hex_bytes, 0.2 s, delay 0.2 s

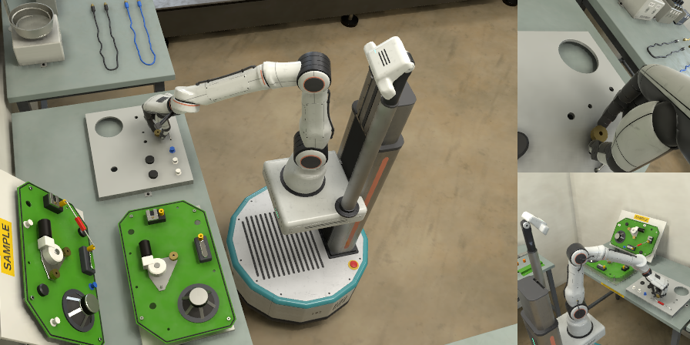R -216 1579 1324, 0 100 0, -73 0 68, 8, tips 21 45 176, 22 88 178, 9 62 97, -14 57 86, -30 57 77. Base. Camera 1601, 8 80 59, 100 -9 0

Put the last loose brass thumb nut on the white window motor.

81D7D66967FC7FF78FFFF8008008008008008008028027D48028097D57FE8067E8800800800
